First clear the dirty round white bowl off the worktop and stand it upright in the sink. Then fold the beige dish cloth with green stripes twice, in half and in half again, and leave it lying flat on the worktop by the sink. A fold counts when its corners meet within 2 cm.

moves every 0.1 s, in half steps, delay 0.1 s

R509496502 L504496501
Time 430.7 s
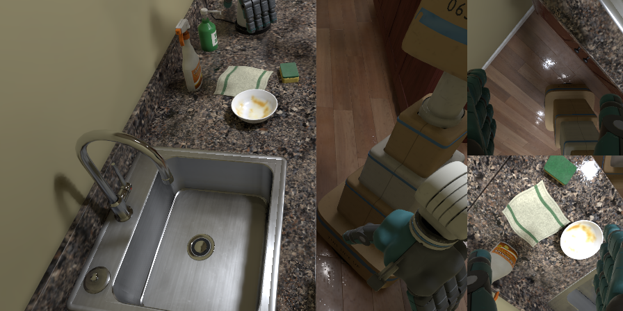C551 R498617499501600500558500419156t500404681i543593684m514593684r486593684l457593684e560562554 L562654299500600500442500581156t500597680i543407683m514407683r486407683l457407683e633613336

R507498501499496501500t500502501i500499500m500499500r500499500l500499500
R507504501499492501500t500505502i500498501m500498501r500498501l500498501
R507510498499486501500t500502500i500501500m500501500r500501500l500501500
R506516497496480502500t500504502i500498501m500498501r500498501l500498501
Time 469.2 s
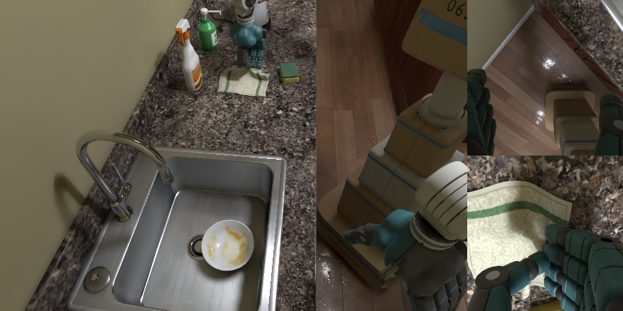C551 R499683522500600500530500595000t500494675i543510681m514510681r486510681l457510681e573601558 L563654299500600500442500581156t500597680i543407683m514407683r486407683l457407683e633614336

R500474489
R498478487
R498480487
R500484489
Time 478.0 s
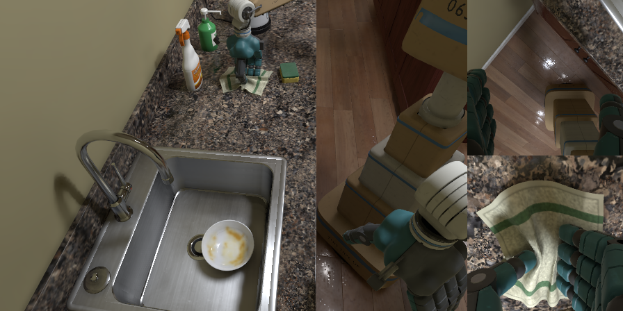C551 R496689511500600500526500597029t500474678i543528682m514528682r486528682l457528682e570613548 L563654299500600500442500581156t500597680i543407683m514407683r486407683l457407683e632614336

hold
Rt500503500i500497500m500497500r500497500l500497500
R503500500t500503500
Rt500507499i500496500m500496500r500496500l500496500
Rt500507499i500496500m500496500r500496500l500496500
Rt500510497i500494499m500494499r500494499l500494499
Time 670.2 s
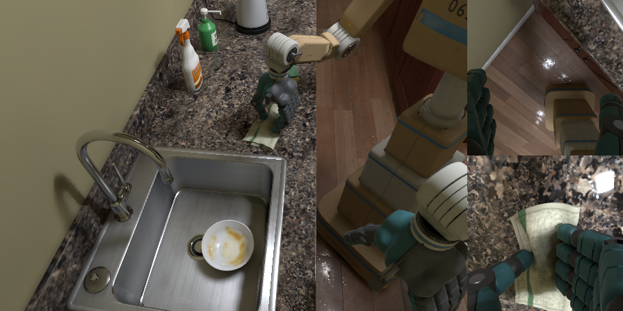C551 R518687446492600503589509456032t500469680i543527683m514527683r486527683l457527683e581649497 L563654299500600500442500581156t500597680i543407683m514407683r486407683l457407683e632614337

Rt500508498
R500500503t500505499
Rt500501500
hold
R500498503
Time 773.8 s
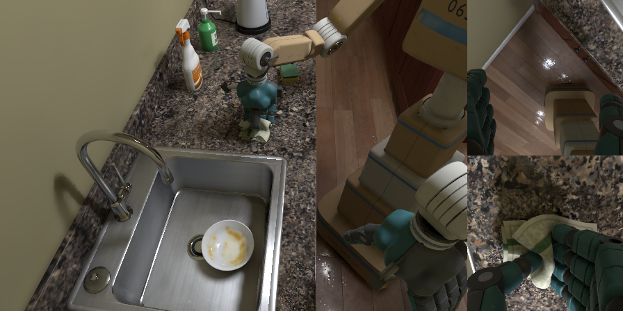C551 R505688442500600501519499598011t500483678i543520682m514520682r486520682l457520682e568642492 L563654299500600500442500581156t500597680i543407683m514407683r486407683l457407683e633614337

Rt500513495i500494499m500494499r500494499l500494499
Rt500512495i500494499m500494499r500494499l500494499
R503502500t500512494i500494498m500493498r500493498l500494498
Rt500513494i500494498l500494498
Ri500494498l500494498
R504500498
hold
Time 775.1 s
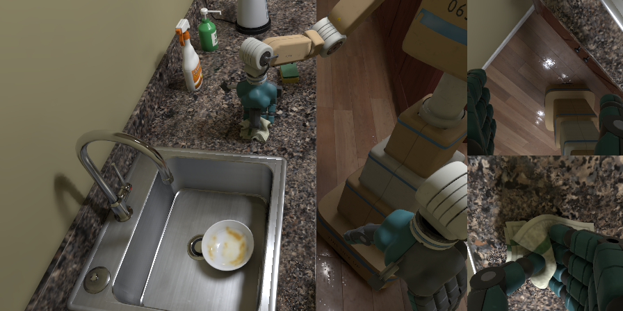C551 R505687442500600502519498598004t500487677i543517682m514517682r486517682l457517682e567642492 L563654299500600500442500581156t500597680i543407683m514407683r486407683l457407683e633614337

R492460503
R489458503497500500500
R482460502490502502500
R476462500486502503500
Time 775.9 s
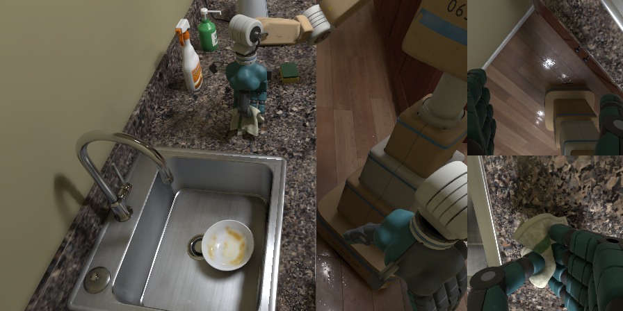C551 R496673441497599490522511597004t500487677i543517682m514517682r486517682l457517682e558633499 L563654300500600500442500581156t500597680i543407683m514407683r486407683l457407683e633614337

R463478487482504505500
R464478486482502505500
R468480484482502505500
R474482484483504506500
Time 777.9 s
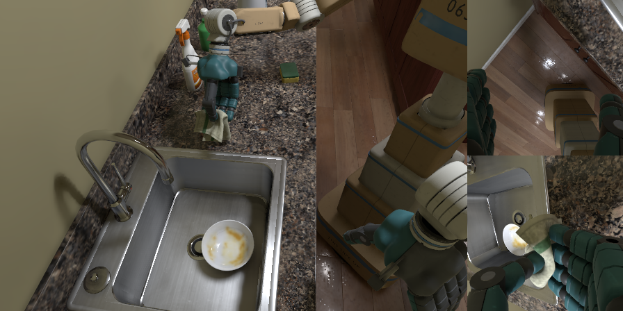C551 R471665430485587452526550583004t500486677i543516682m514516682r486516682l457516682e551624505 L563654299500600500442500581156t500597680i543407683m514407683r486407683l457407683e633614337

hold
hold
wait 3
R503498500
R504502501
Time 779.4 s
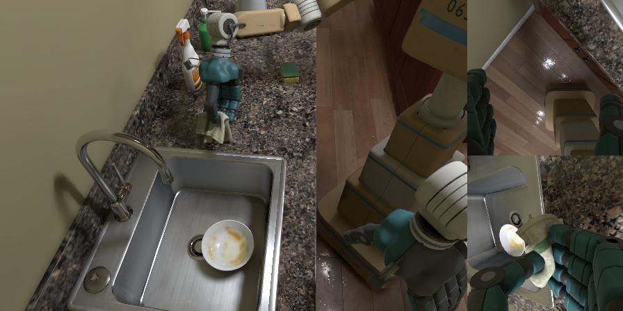C551 R472669432485587452526550583004t500486677i543516682m514516682r486516682l457516682e552625506 L563654299500600500442500581156t500597680i543407683m514407683r486407683l457407683e633614337

R506504508
R506502508
R506500508
R506502508
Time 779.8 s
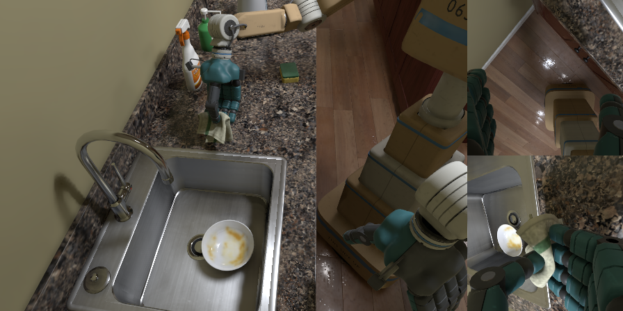C551 R472670433485587452526550583004t500486677i543516682m514516682r486516682l457516682e553626508 L563654299500600500442500581156t500597680i543407683m514407683r486407683l457407683e633614337

R506502511
R506502511
R507500510
R509500508
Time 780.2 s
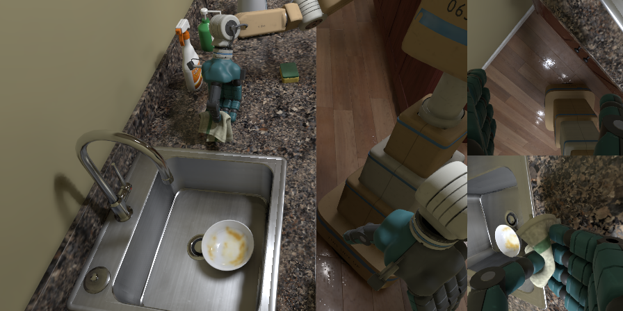C551 R473672436485587452526550583004t500486677i543516682m514516682r486516682l457516682e555626510 L563654299500600500442500581156t500597680i543407683m514407683r486407683l457407683e633614337

R509500511
R508500512
R508500512
R506500511
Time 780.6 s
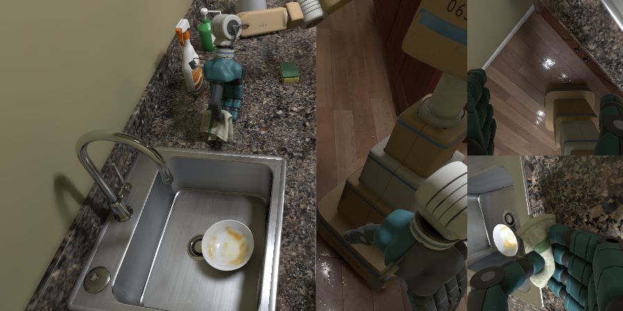C551 R474673438485587452526550583004t500486677i543516682m514516682r486516682l457516682e555627512 L563654299500600500442500581156t500597680i543407683m514407683r486407683l457407683e633614337

R506500511
R506500511
R506500511
R505498510
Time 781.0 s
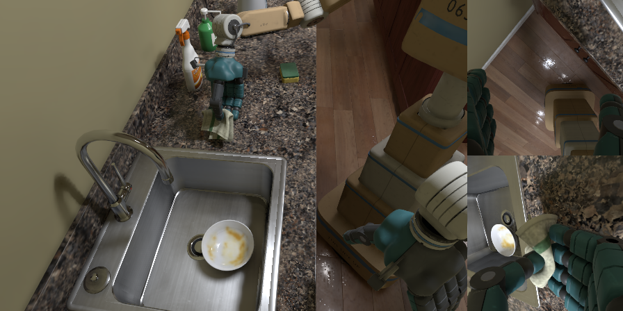C551 R475674441485587453526550583004t500486677i543516682m514516682r486516682l457516682e557627515 L563654299500600500442500581156t500597680i543407683m514407683r486407683l457407683e633614337

R506498508
R506498508
R506500508
R506500511
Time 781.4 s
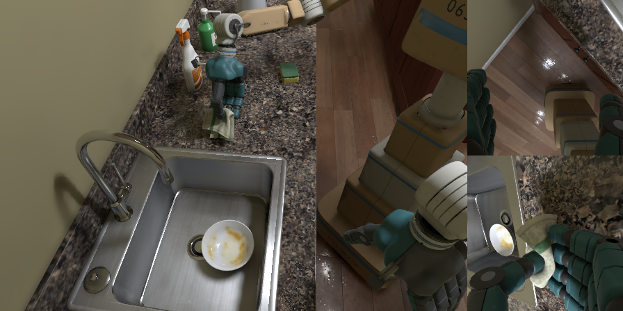C551 R475674442485587452526550583004t500486677i543516682m514516682r486516682l457516682e557627516 L563654299500600500442500581156t500597680i543407683m514407683r486407683l457407683e633614337

R506500511
R506500511
R505500510
R505500510
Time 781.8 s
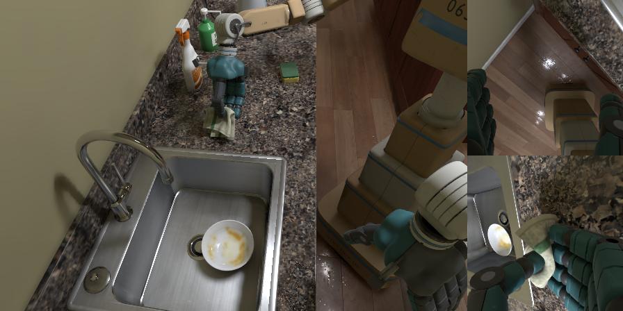C551 R476675445485587452526550583004t500486677i543516682m514516682r486516682l457516682e558626519 L563654299500600500442500581156t500597680i543407683m514407683r486407683l457407683e633614337

R506500511
R507500510
R507500510
R506498511
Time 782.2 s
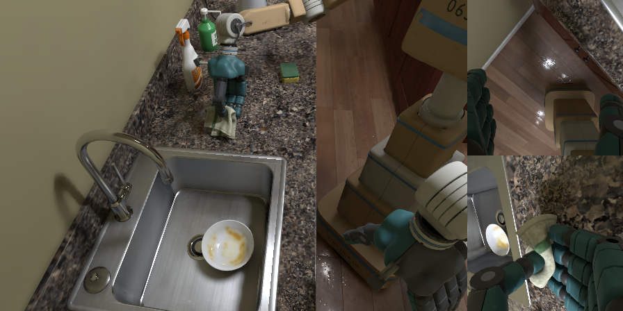C551 R476676447485587452526550583004t500486677i543516682m514516682r486516682l457516682e559626520 L563654299500600500442500581156t500597680i543407683m514407683r486407683l457407683e633614336

R505498510
R506500508
R507502510
R506500511
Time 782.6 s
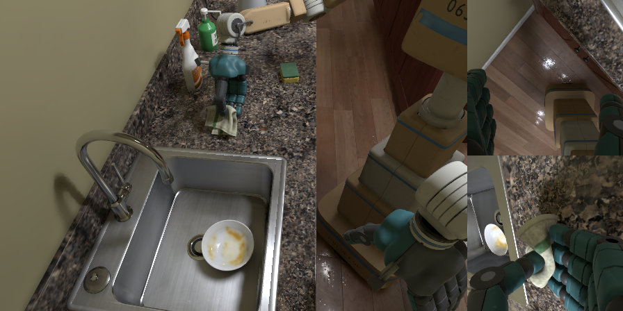C551 R477677449485587452526550583004t500486677i543516682m514516682r486516682l457516682e560626523 L563654299500600500442500581156t500597680i543407683m514407683r486407683l457407683e633614336

R506500511
R506500511
R507498510
R507498510
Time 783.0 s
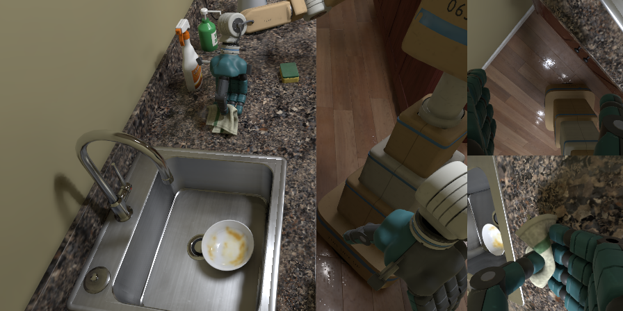C551 R478678451485587453526550583004t500486677i543516682m514516682r486516682l457516682e561626524 L563654299500600500442500581156t500597680i543407683m514407683r486407683l457407683e633614336

R507498510
R506498511
R505498507
hold
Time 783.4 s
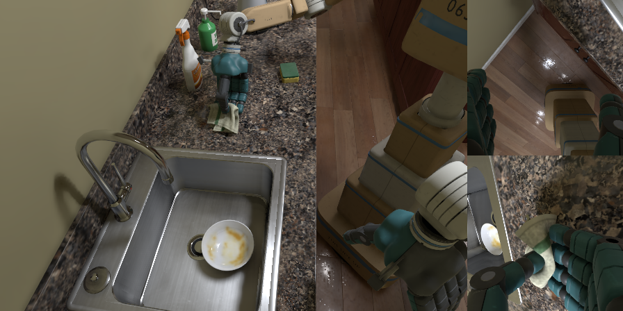C551 R479679453485587452526550583004t500486677i543516682m514516682r486516682l457516682e562626526 L563654299500600500442500581156t500597680i543407683m514407683r486407683l457407683e633614336

R504496501
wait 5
R503498503
R505498507
R506500508
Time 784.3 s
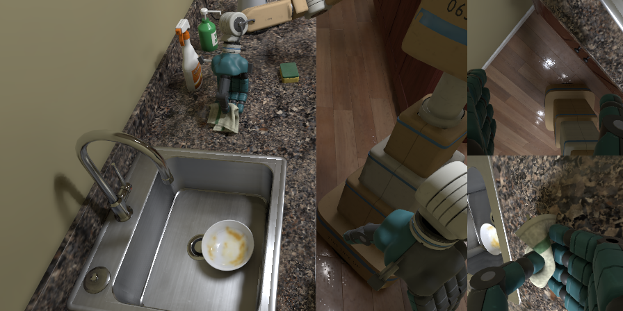C551 R479679454485587452526550583004t500486677i543516682m514516682r486516682l457516682e562626527 L563654299500600500442500581156t500597680i543407683m514407683r486407683l457407683e633614336

R507500510
R507502510
R506500511
R507500510
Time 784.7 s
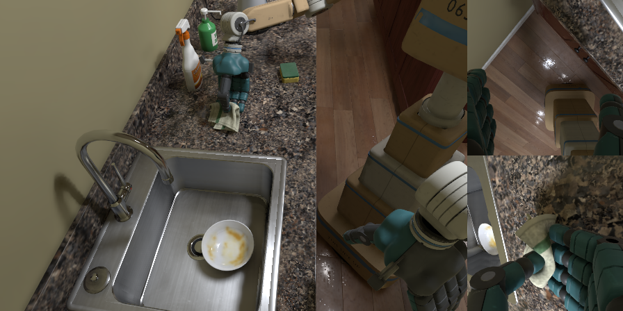C551 R480680456485587452526550583004t500486677i543516682m514516682r486516682l457516682e563625528 L563654299500600500442500581156t500597680i543407683m514407683r486407683l457407683e633614336

R507500510
R507500510
R506500511
R505500510
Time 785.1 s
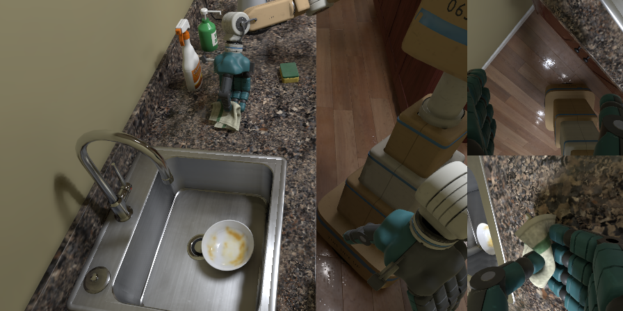C551 R480681458485587452526550583004t500486677i543516682m514516682r486516682l457516682e564625530 L563654299500600500442500581156t500597680i543407683m514407683r486407683l457407683e633614336

R505498510
R506498511
R507498510
R507500510
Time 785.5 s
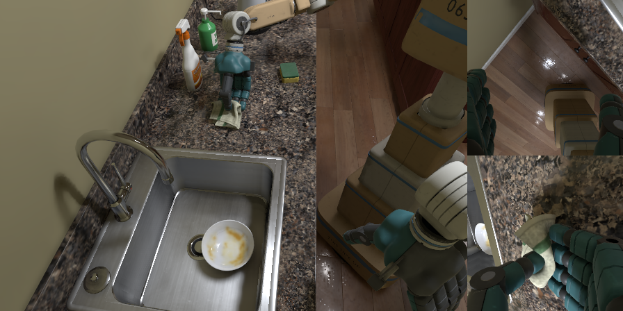C551 R481682461485587452526550583004t500486677i543516682m514516682r486516682l457516682e565624533 L563654299500600500442500581156t500597680i543407683m514407683r486407683l457407683e633614336

R507500510
R506500511
R506500511
R506500511
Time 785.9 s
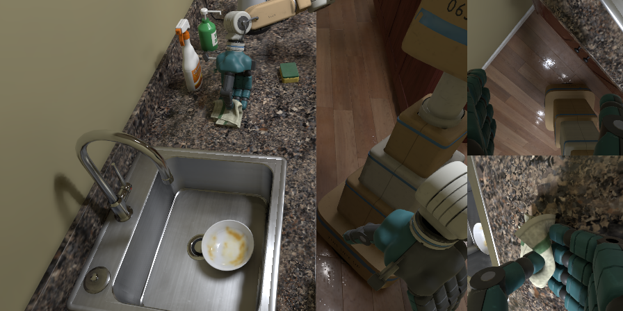C551 R482683463485587452526550583004t500486677i543516682m514516682r486516682l457516682e566624534 L563654299500600500442500581156t500597680i543407683m514407683r486407683l457407683e633614336

R506500511
R506500511
R506500511
R506498511
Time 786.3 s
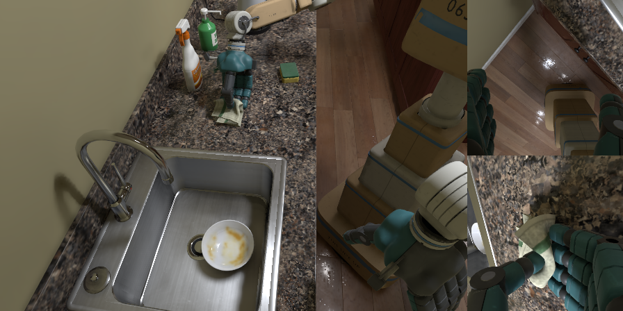C551 R483684465485587452526550583004t500486677i543516682m514516682r486516682l457516682e567623536 L563654299500600500442500581156t500597680i543407683m514407683r486407683l457407683e633614336

R507498510
R507498510
R507500510
R506500511
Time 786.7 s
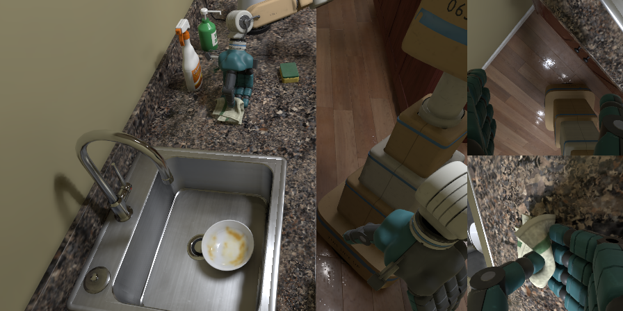C551 R483684467485587452526550583004t500486677i543516682m514516682r486516682l457516682e568623538 L563654299500600500442500581156t500597680i543407683m514407683r486407683l457407683e633614336

R506500511
R505498510
R503498508
R503498508
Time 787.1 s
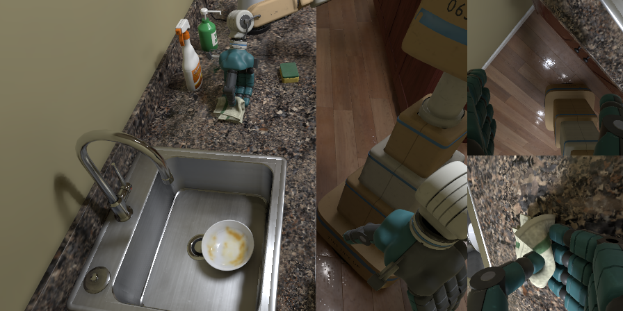C551 R484685470485587452526550583004t500486677i543516682m514516682r486516682l457516682e569622539 L563654299500600500442500581156t500597680i543407683m514407683r486407683l457407683e633614336

hold
hold
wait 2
R503494500503500500500t500512495i500495499m500495499r500495499l500495499
R503494500506500500500t500504499i500499500m500499500r500499500l500499500
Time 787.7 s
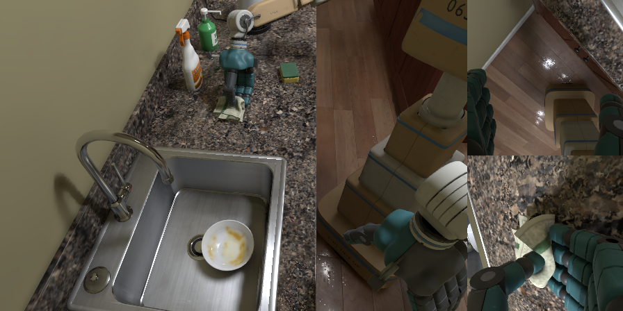C551 R484685470485587453526550583004t500486677i543516682m514516682r486516682l457516682e569622539 L563654299500600500442500581156t500597680i543407683m514407683r486407683l457407683e633614336

R504492501511500497500t500492502i500505501m500505501r500505501l500505501
R506492505520500494500t500490502i500505501m500505501r500505501l500505501
R506492511527500492500t500483503i500509501m500510501r500510501l500509501
R508494515532500492500t500488503i500503501m500505501r500505501l500503501
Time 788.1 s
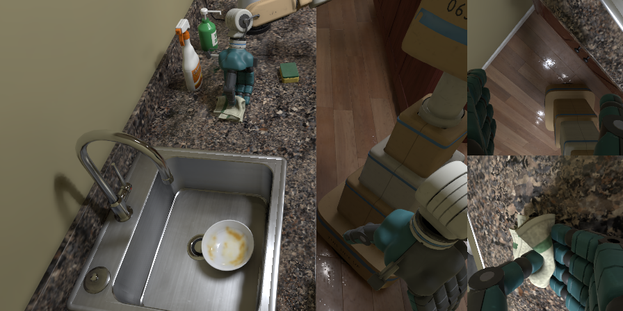C551 R484685471487591460527542587012t500482679i543520683m514520683r486520683l457520683e567622537 L563654299500600500442500581156t500597680i543407683m514407683r486407683l457407683e633614336

R508494518534500490500t500489501i500506500m500507500r500507500l500506500
R509492519532500489500t500496500i500502500m500502500r500502500l500502500
R511492521531500490500t500493500i500507500m500507500r500507500l500507500
R509492519529500492500t500498500i500502500m500502500r500502500l500502500
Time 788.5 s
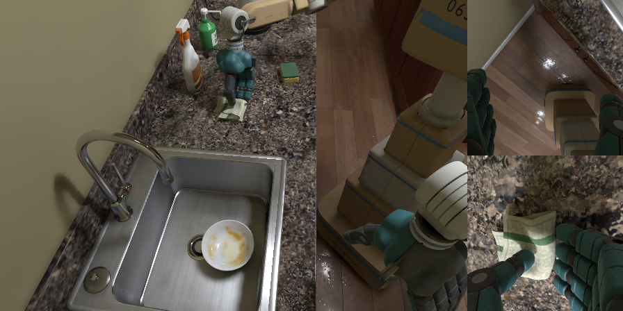C551 R485684475494598482530519594031t500470681i543526683m514526683r486526683l457526683e562624529 L563654299500600500442500581156t500597680i543407683m514407683r486407683l457407683e633614336

R508488515522500493500t500493500i500507500m500507500r500507500l500507500
R505482510515500495500t500498500i500502500m500502500r500502500l500502500
R497476503t500493500i500507500m500507500r500507500l500507500
R491468495504500498500t500498500i500502500m500502500r500502500l500502500
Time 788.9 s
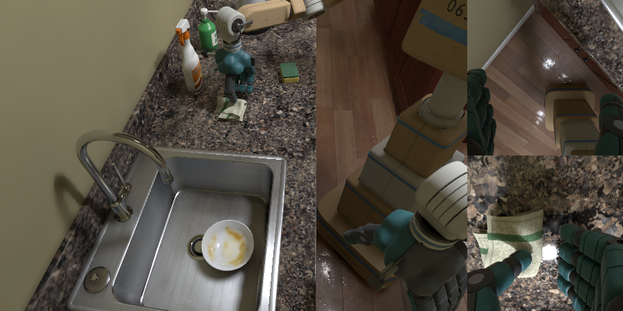C551 R486682479499600499530501595041t500465681i543532684m514532684r486532684l457532684e558624522 L563654299500600500442500581156t500597680i543407683m514407683r486407683l457407683e633614336

R482460484t500493500i500507500m500507500r500507500l500507500
R476458473t500498500i500501500m500501500r500501500l500501500
R470464464t500493500i500506500m500506500r500506500l500506500
R467472462t500497500i500501500m500501500r500501500l500501500
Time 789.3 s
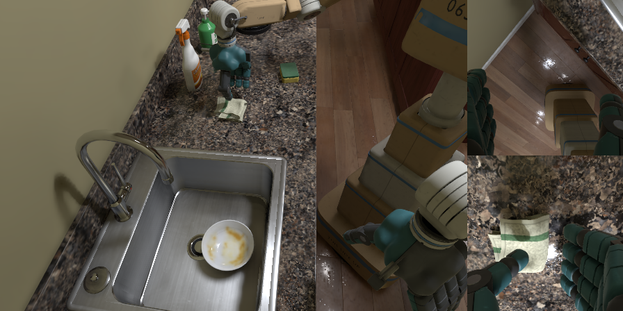C551 R482675476500600500530500595050t500461681i543537684m514537684r486537684l457537684e554622517 L563654300500600500442500581156t500597680i543407683m514407683r486407683l457407683e633614336

R466478460t500492500i500507500m500507500r500507500l500507500
R469484460t500498500i500501500m500501500r500501500l500501500
R473490464t500493500i500506500m500506500r500506500l500506500
R479492470t500498500i500502500m500502500r500502500l500502500
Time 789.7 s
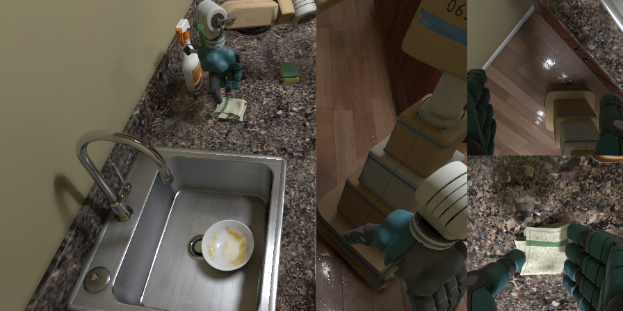C551 R473671466501600500530499595059t500456681i543541684m514541684r486541684l457541684e546618502 L563654299500600500442500581156t500597680i543407683m514407683r486407683l457407683e633614337

R488494481t500492500i500507500m500507500r500507500l500507500
R495494490t500488500i500511500m500511500r500511500l500511500
Rt500483500i500516500m500516500r500516500l500516500
Rt500481500i500518500m500518500r500518500l500518500
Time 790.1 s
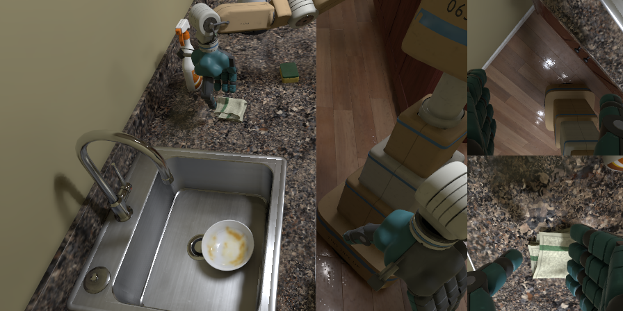C551 R470671462501600501530499595071t500451681i543547684m514547684r486547684l457547684e545617499 L563654299500600500442500581156t500597680i543407683m514407683r486407683l457407683e633614337

Rt500480500i500518500m500518500r500518500l500518500
Rt500479500i500518500m500518500r500518500l500518500
hold
Rt500490499
